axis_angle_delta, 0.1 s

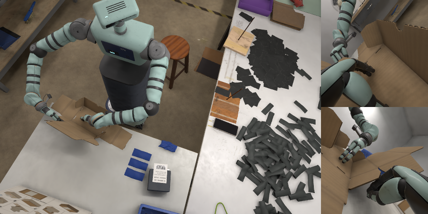R 558 -232 776, 24 58 -78, 31 72 63, 0, tips 13 38 103, 18 44 105, 4 40 104. L 499 -56 763, 1 -3 -100, 11 99 -3, 81, tips 13 8 103, 18 -87 105, 3 -87 105. Base. Camera 819 379 1992, -42 -4 -91, -30 95 10

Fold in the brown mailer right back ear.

right position: -2.4 0.4 0.1; rotation: 0.63 0.63 0.45 0.2; thumb: 0.1 1.3 -0.5; index: -0.1 -0.9 -0.4; middle: 0.0 -0.3 -0.2
left position: 0.0 0.3 -1.1; rotation: 0.97 0.22 0.09 1.6; gripper: 6.8; thumb: 0.1 -0.4 0.1; index: 0.0 0.0 0.0; middle: 0.0 1.6 0.2
base: 0.0 0.0 0.0
